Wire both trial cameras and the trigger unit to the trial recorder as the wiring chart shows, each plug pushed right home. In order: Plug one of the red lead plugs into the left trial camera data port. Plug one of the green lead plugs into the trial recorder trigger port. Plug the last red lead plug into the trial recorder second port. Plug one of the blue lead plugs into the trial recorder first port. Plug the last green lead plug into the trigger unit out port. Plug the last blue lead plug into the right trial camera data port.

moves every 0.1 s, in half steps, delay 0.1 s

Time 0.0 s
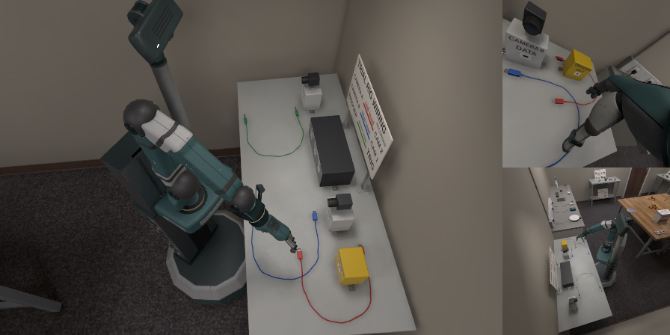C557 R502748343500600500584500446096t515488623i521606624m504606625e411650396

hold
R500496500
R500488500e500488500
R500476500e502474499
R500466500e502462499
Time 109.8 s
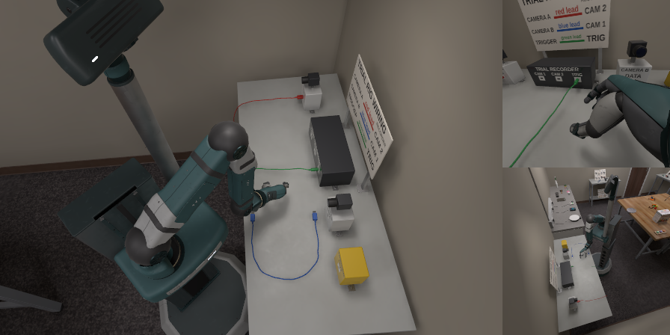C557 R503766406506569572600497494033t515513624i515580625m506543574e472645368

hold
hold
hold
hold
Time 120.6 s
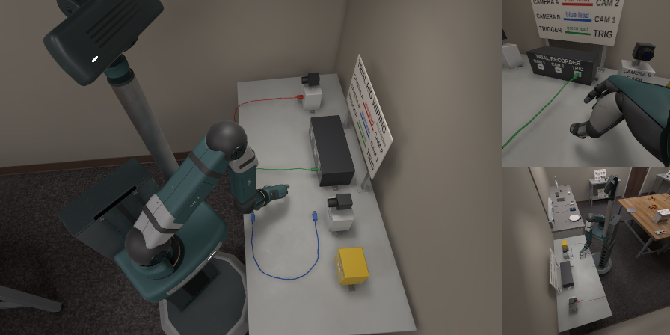C557 R503769404502579561600497501033t515513624i515580625m506543574e471642366

hold
hold
R480496507492490499500
R458494517483478498500
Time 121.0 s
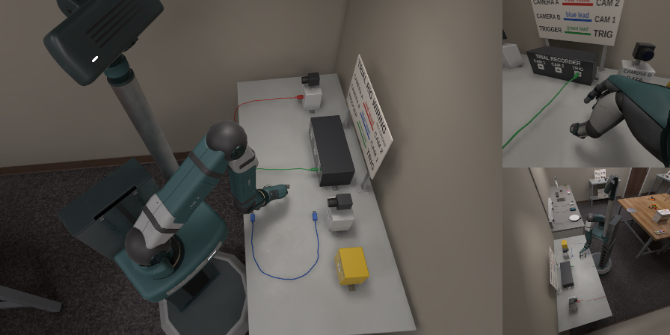C557 R504769404502579561600497501033t515513624i515580625m506543574e471642367

R430490527473464497500
R412490533466454495500
R409488538466450495500
R413490534469452495500
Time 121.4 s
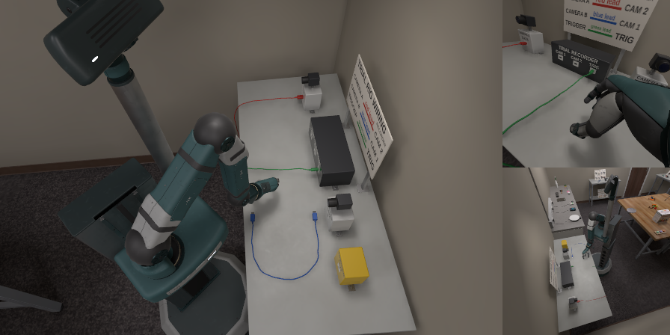C557 R491768408492588546597496525033t515513624i515580625m506543574e463636369

R431492528476462498500
R453494520484474499500
R474496512
R489498506498496501500
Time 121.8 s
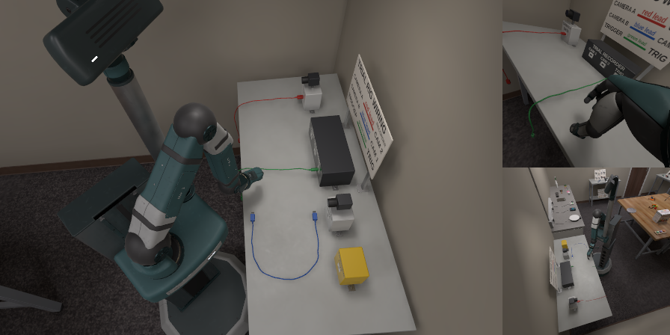C557 R477766413484595527587500550033t515513624i515580625m506543574e454630371

hold
hold
hold
hold
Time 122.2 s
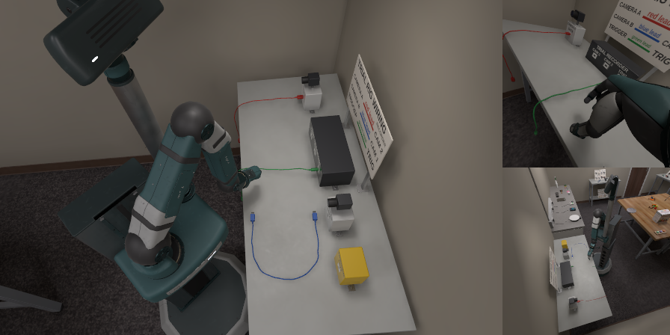C557 R476766413484595526586501551033t515513624i515580625m506543574e453630371

hold
B496500498
B490500496
B482500492
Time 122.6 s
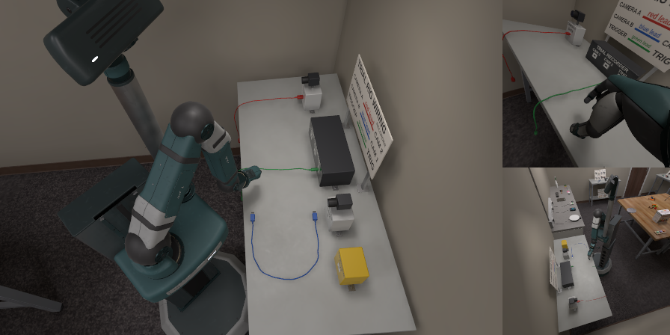C557 R476766413484595526586501551033t515513624i515580625m506543574e453630371

B475500489
B467500485
B460501482
R498500501 B453501479
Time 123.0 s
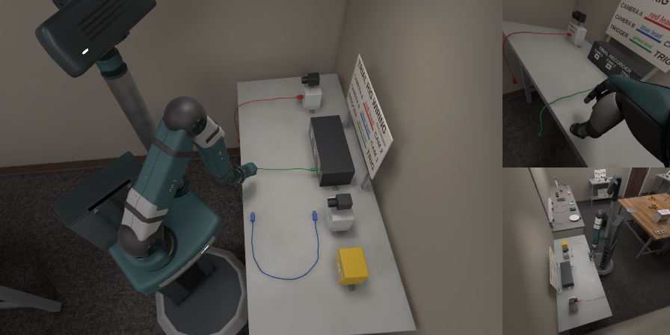C557 R471766418484595526587501549033t515513624i515580625m506543574e447630377

B447501478
B442501477
R500500500 B438502473
B433502471
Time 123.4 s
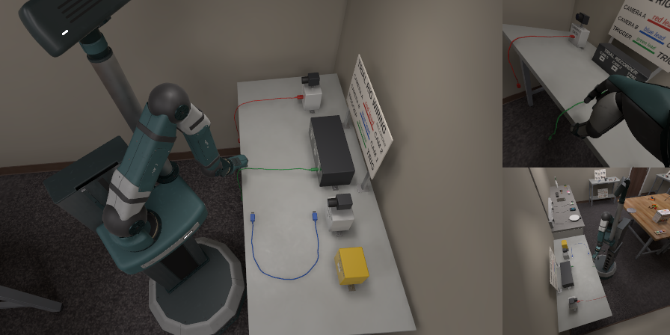C557 R462766429486595527590501543033t515513624i515580625m506543574e435630389

B430502471
R500500500 B427502471
B425502468
B424502468
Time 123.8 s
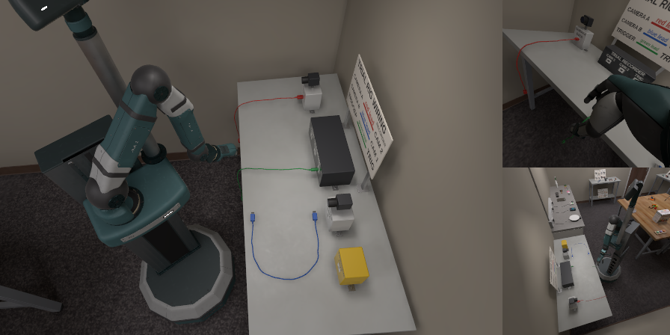C557 R450766445488595528594501535033t515513624i515580625m506543574e421630407

B423502467
B424502467
B425502468
B427502469
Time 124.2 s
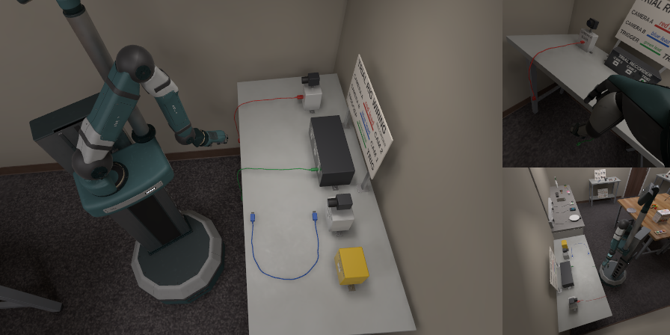C557 R439766463491595529596501526033t515513624i515580625m506543574e406630428

B430502470
B434502472
B438502474
B442502476
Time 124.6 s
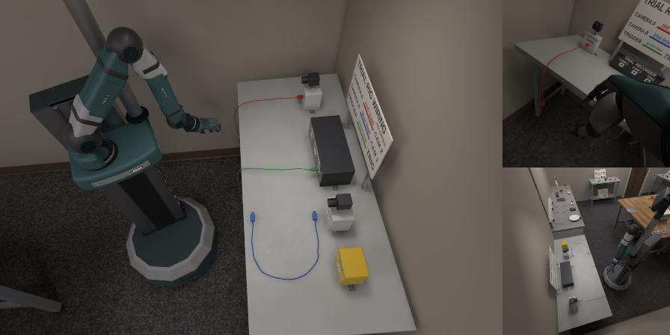C557 R431766481494595530598501518033t515513624i515580625m506543574e395630449

B448501479
B454501482
R500500500 B460501484
B467501486
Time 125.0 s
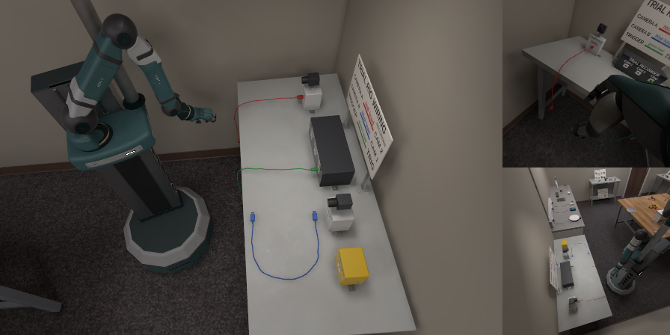C557 R425766495496595530599501511033t515513624i515580625m506543574e387630465

B475501490
B483501493
B490501496
hold
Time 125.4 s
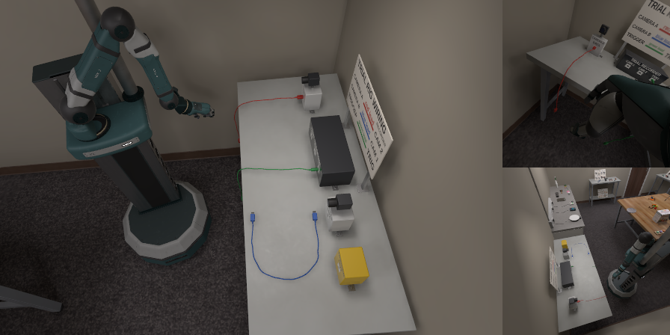C557 R423766502497595530600501508033t515513624i515580625m506543574e384630474

hold
hold
hold
hold
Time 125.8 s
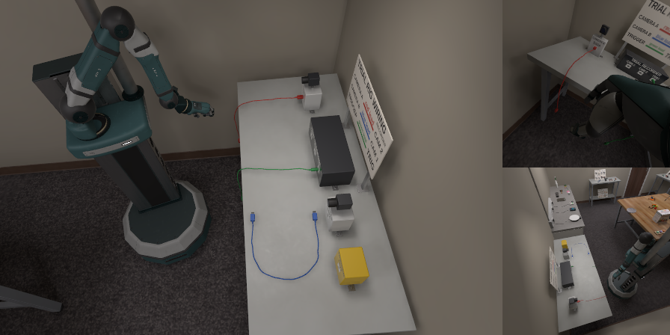C557 R423766503497595530600501508033t515513624i515580625m506543574e384630475

B500500500
R500506500e500506500
R500518500e500518500
R500532500e500534500
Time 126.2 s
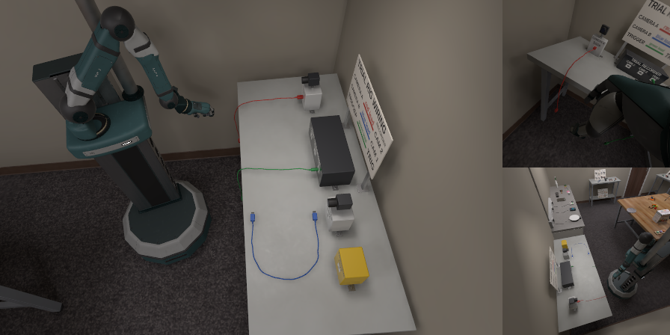C557 R423767503497595530600501508033t515513624i515580625m506543574e384630475

R500544500e503544500
R500556500e508554504
R500552500e505552504
R500548500e503548500
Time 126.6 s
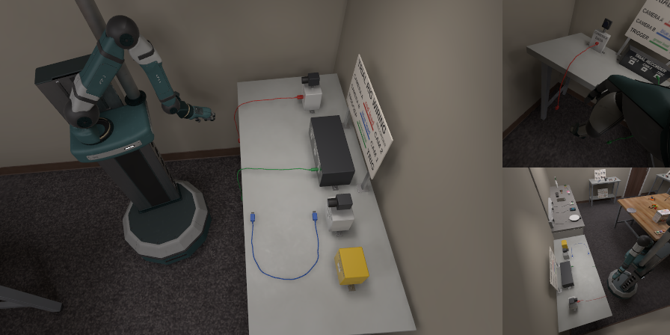C557 R423776503496595530600501508033t515513624i515580625m506543574e385639475

R499542498e500544500
R499542498e500542500
R500542500e500542500
R500542500e499542498
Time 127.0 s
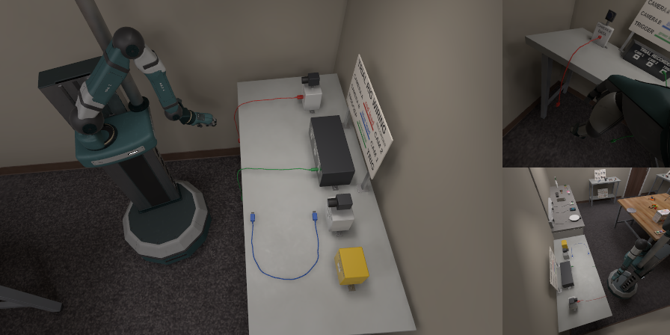C557 R423785503497595530600501508033t515513624i515580625m506543574e385649475

R500542500e497542500
R499544498e499544498
R499544498e500544500
R500538500e496538498
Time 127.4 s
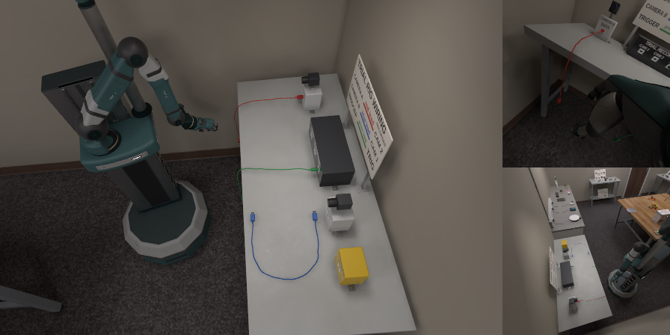C557 R423794503497595530600501508033t515513624i515580625m506543574e385658475

R500526500e489528496
hold
hold
R500500500
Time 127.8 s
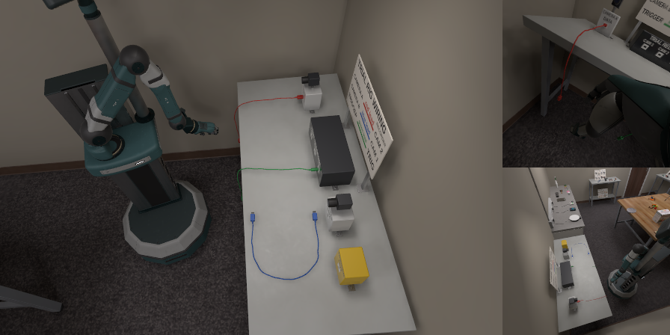C557 R423800503497595530600501508033t515513624i515580625m506543574e383664475

hold
hold
R511520504506506498500t500505500i500495500
R523542511512510496500t500509499i500492499m500500499
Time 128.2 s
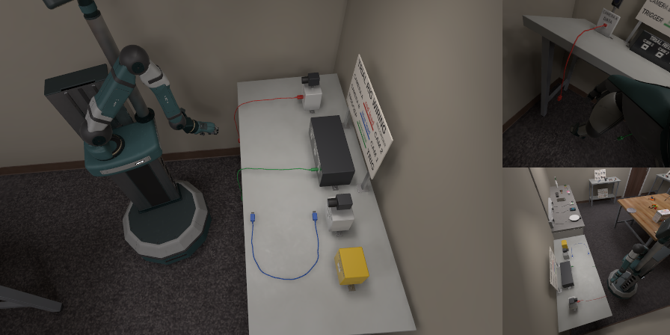C557 R423800503497595530600501508033t515513624i515580625m506543574e384663475

R540570517518516494500t500504500i500496500m499500500
R553590521524522492500t500509499i500491499m500500499
R559604523528524491500t500499501i500502501m500500501
R561606525531524492500i500502500
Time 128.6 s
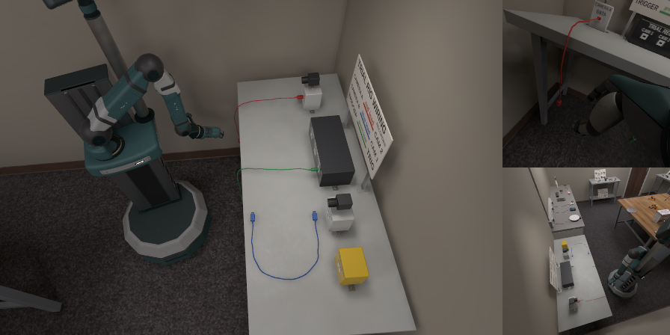C557 R431812507504591541600497497023t515520624i516573625m506543574e394679479

R561606525533522491500m500500501
R560604528530520490500
R557594533524514495500
R549578536518508497500
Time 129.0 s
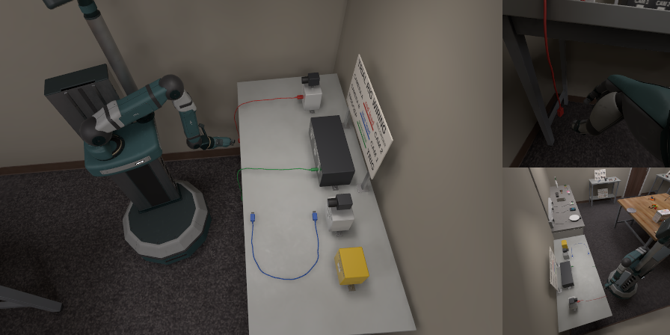C557 R443834513516580559598495481025t515519625i516575625m506543575e404707484

R535554531
R524536522504500499500
R514516512
hold
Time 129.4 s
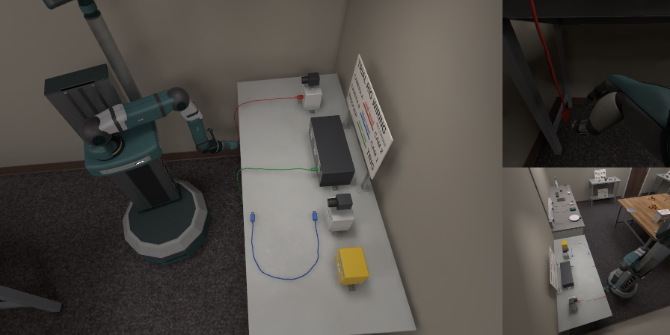C557 R451846520518574564597496477025t515519625i516575625m506543575e404723486

hold
hold
hold
R506508511501500502500t500504500i500496500
R509518526504500502500t500510498i500493499m500500499
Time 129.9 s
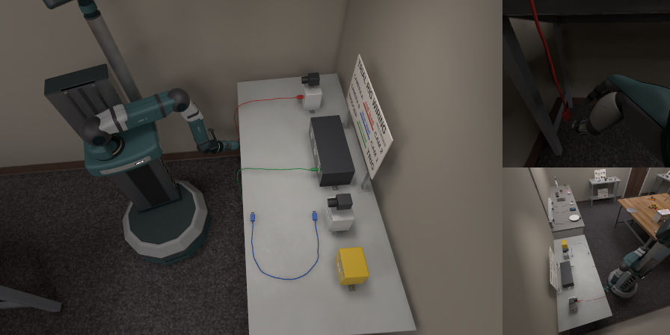C557 R452847521518574565597496477025t515519625i516575625m506543575e404724486

R511526534504498502500t500503500i500497500
R511526534504498502500t501510498i501492499m500500499
R509522528t500498501i500501501m500500501
R507514520503498500500m500500501
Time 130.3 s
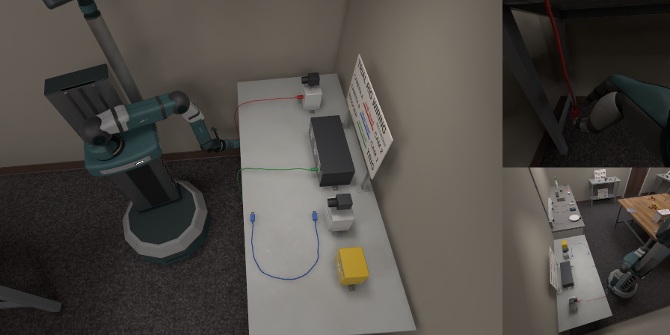C557 R454852528516573567598498478013t516527624i516568625m506543574e403729488

R503508510
Ri499501500
R500500500500500500500
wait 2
Rt500506500i500494500
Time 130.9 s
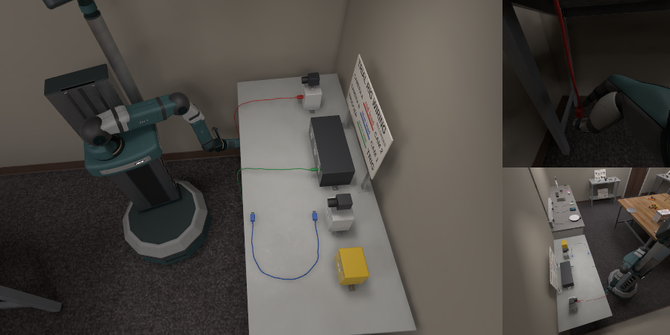C557 R455853530516572567598498479018t515523625i515571626m506543574e402732489

R501498502
Rt500506500i500494500
Rt500505500i500494500
Rt500505500i501494500
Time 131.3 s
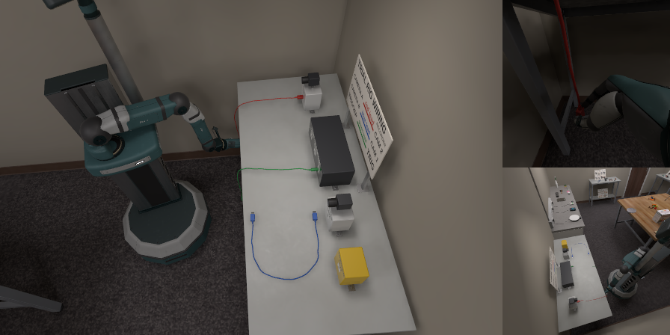C557 R455853530516572567598498479010t515529625i515565626m506543574e402732489

Rt500505500i501494500
Rt500502499i500497499
Rt500507497i501492497m500500499
Rt501513495i502487495m500500497
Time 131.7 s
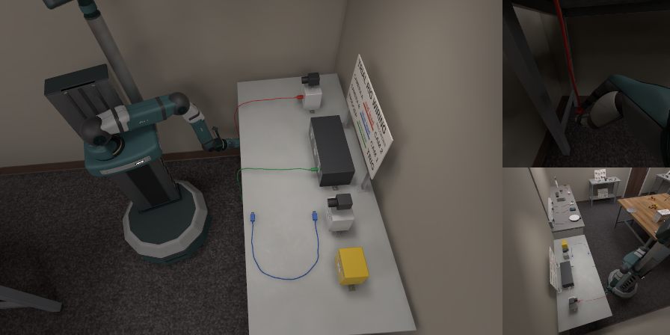C557 R455853530516572567598498479006t515531625i516561626m506543574e402732489

Rt501517494i502485494
Ri502485495m500500497
Rt502516495m500500497
Rm500500497
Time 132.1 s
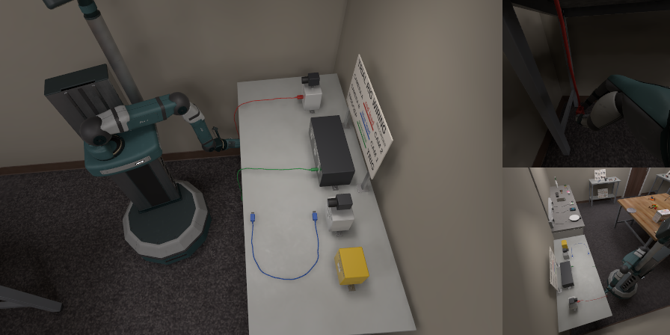C557 R455853530516572567598498479004t515533624i516560625m506544571e402732489

Rm500500497
R499498498t502518494i503482493m500500497
R489486488496498501500t503528489i505473488m500500497
R477470475490496500500t504529487i506472486m500500497
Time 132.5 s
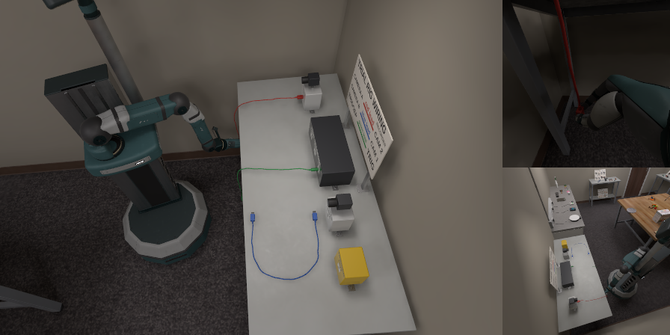C557 R454853530516572567598498479004t515533624i516560625m506544568e402732489

R462446459480490500500t504530487i506471486m500500497
R449428445472486499500m500500497
R448412439466482498500
R450404440465478496500
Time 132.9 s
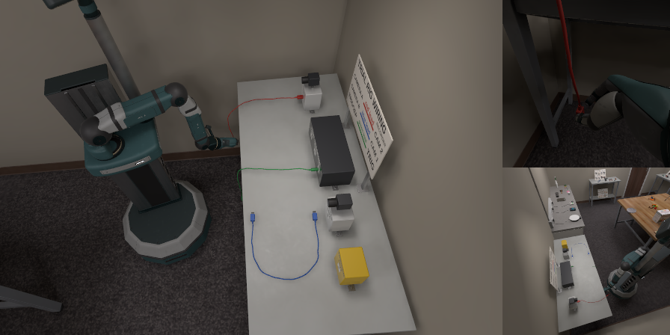C557 R446841520512582556599495487003t515534624i516560625m507544564e403717487

R458396447460472493500m500501499
R467390452456466491500
R479384461454462489500
R485382466453458487500
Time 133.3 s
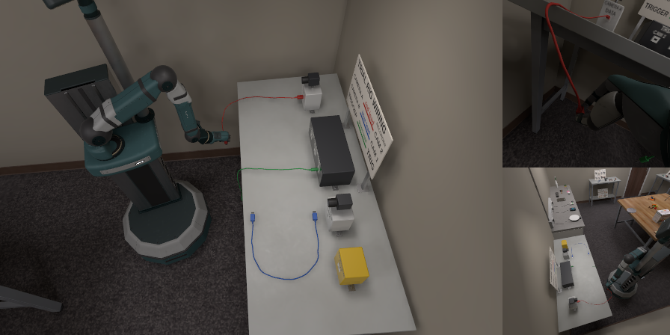C557 R438820508508594533599488510004t515534624i516560625m507545563e400691482

R493380470452454486500
R497378472451452484500
R503376478451450481500
R510376483453448477500
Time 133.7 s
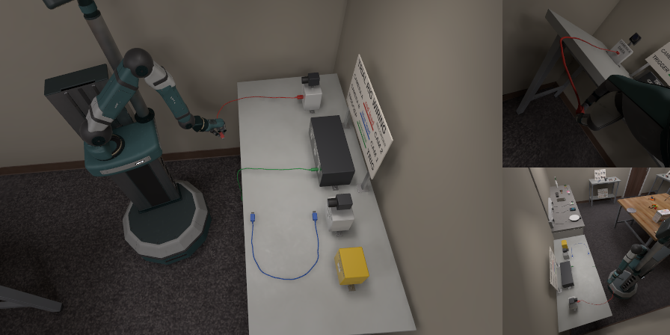C557 R437796500514599504588486544004t515534624i516560625m507545563e387666473

R520380490453448473500
R534386495454450472500
R558404502457454469500
R581422505462462469500
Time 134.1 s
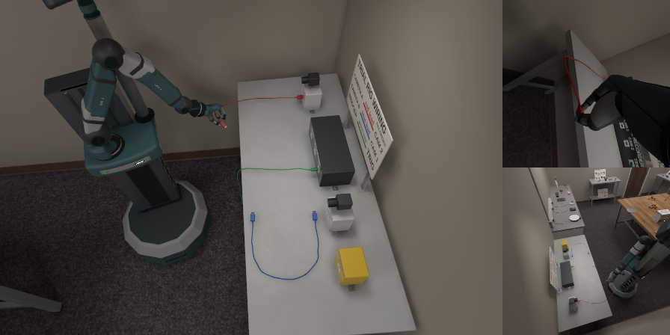C557 R443772498536591481564491576004t515534624i516560625m507545563e370650466

R590448508471472474500
R584468510479482478500
R564482510488488484500
R544488505492494489500
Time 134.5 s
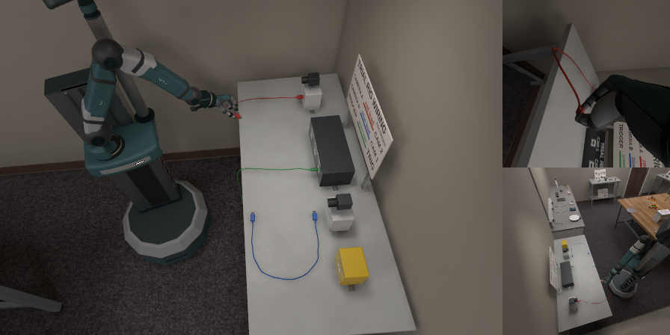C557 R461762499556578473547497588004t515534624i516560625m507545563e370650465

R521494502495496494500
hold
hold
hold
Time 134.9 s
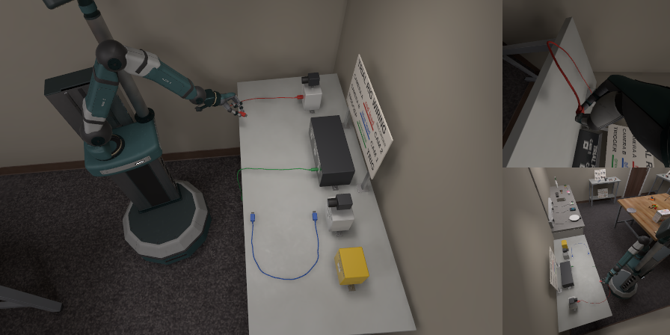C557 R466760500559576472545497589004t515534624i516560625m507545563e372651465

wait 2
B505500502
B514500504
B525500507
B535500510
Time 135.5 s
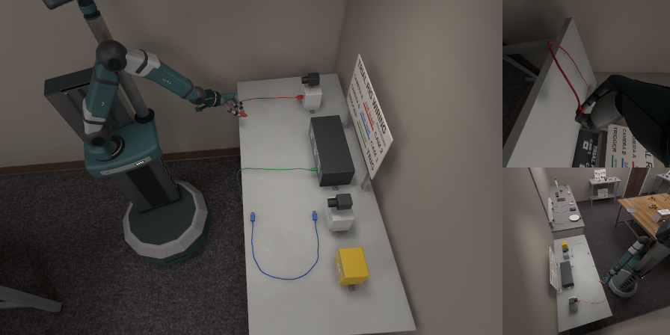C557 R466760499560575472545498589004t515534624i516560625m507545563e373651463

B545501514
B553501516
B559501517
B565501518
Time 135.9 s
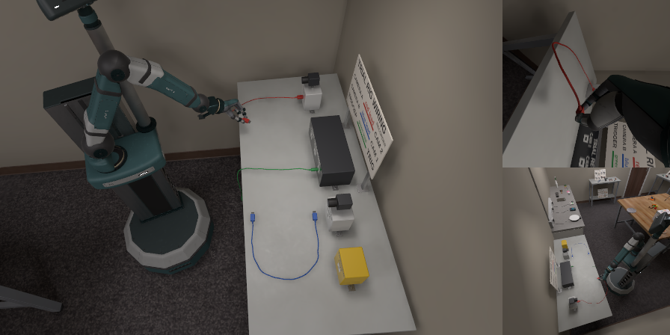C557 R470760488561575475541497591004t515534624i516560625m507545563e379651449

B569501521
R500500500 B572501522
B572502522
B572502522
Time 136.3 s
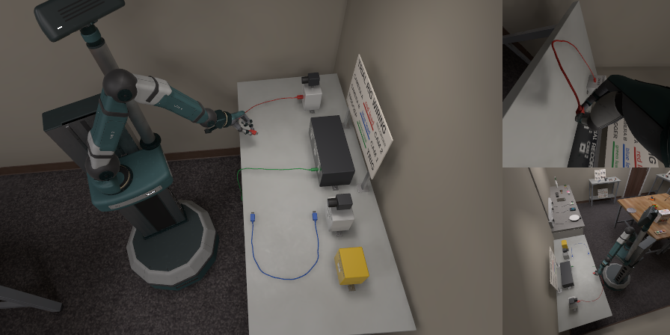C557 R479760470562576478536497593004t515534624i516560625m507545563e389651426

B569501520
B565501518
B559501518
B552501516
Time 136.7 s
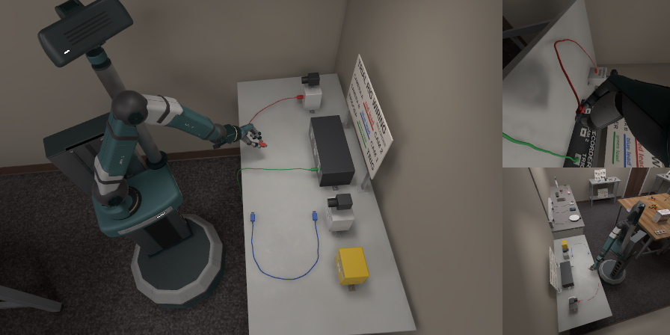C557 R488760452563576482530497595004t515534624i516560625m507545563e401651404

B544501513
B535501510
B524500507
B514500503
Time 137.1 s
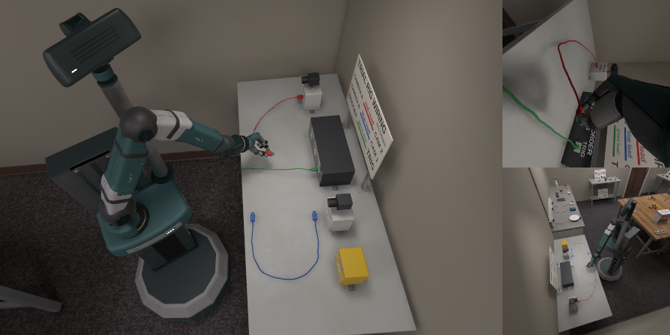C557 R495760442564576485526497596004t515534624i516560625m507545563e410651389

B506500504
B508500512
B516501526
B527501541
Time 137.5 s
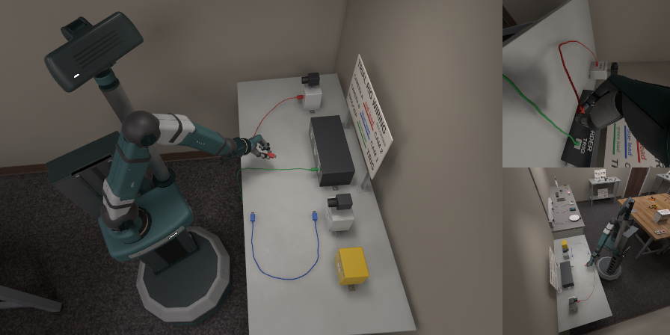C557 R496760440564576486525497597004t515534624i516560625m507545563e412651386

R500500497 B536502552
B543502561
R498500501 B549503570
B552504575
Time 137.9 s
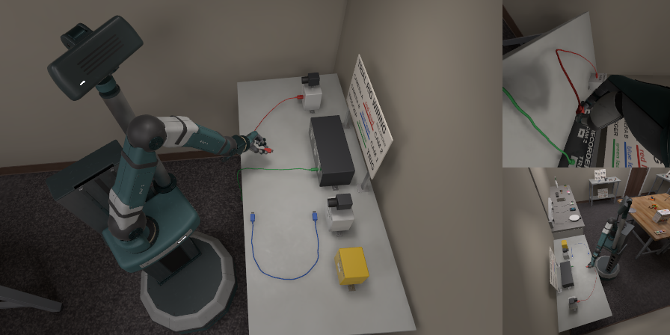C557 R493760447565576495511497599004t515534624i516560625m507545563e417651381

B554504579
B553504576
B551504573
B546503567
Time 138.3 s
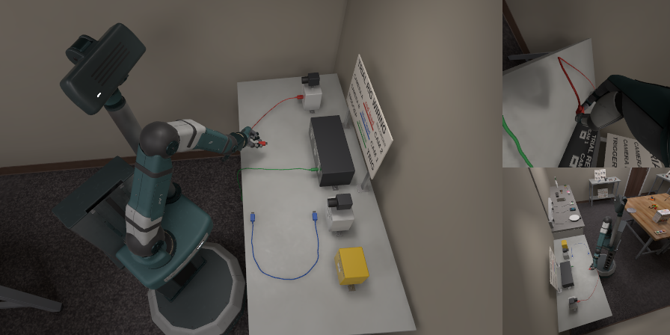C557 R486760456565576510489497599004t515534624i516560625m507545563e427651375

R498500501500500500500 B540502557
B532502545
B523501534
R500498500 B513501519
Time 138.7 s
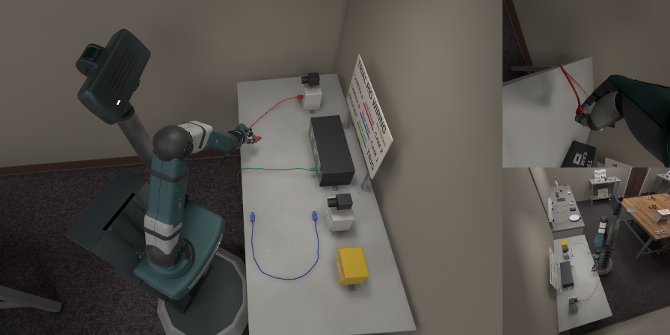C557 R480760461562576520472497596004t515534624i516560625m507545563e436651372

hold
hold
R500500500t505529487
hold
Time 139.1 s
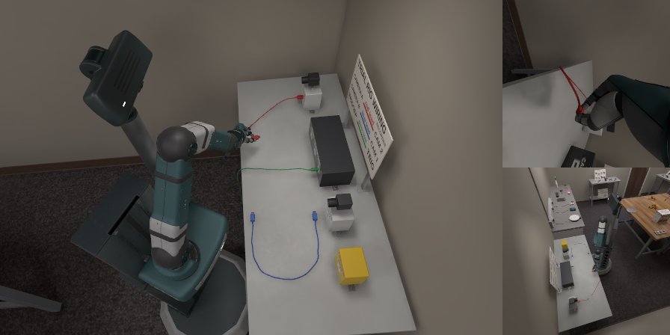C557 R480760462562576522469497595004t515534624i516560625m507545563e438651372

hold
hold
B500500500
hold
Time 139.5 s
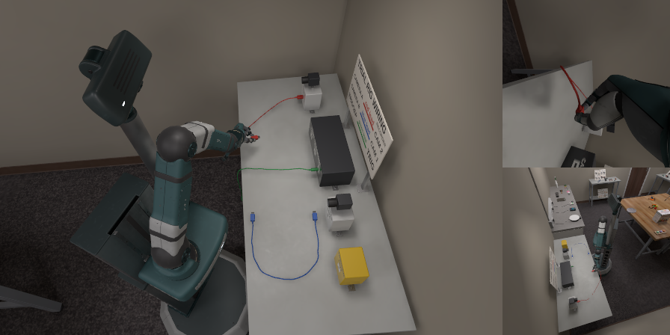C557 R479760462562576522469497595004t517534624i516560625m507545563e438651372

R508500497500502500500
R524502492500504497500
R548504487499506496500
R574508482500510493500
